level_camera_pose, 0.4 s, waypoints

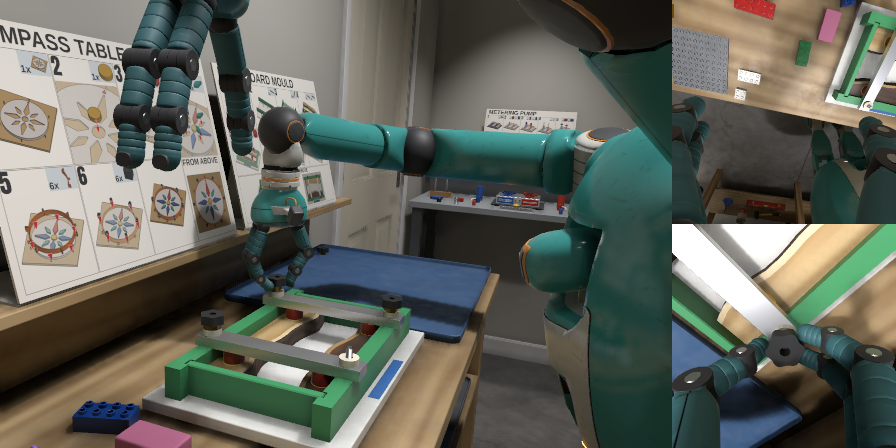R -81 257 842, 0 100 0, -89 0 -46, 22, tips 0 -21 145, 12 19 146, -12 18 147. L -93 20 393, 0 100 0, 20 0 98, 126, tips 0 75 145, 12 -74 147, -12 -74 147. Base. Camera 1218, 1 19 98, 100 -5 0
R480564460500600500411500454022t500500500i500500500m500500500 L477505348500600500520500598126t500500500i500500500m500500500 B500500500

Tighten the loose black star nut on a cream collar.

R480564460500600500408500539008t500512496i500491497m500493497
